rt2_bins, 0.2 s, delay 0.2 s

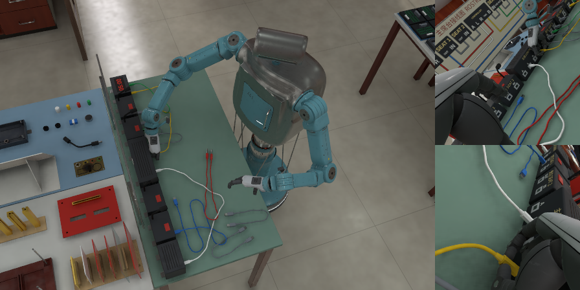R 578 -216 20, 6 -13 -99, 48 87 -9, 0, tips 19 36 106, 20 57 107, 6 45 62. L 422 254 183, 19 -23 -96, -61 73 -29, 96, tips 15 12 123, 21 -106 124, 4 -106 125. Base. Camera 1080 770 1795, -37 -40 -84, -77 63 4

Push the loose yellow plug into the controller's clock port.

0 128 128 128 128 128 128 255 128 124 130 127 131 130 128 128 128 128 128 128 128 128 128 0 128 128 128 128 128 128 128 128 128 128 128 128
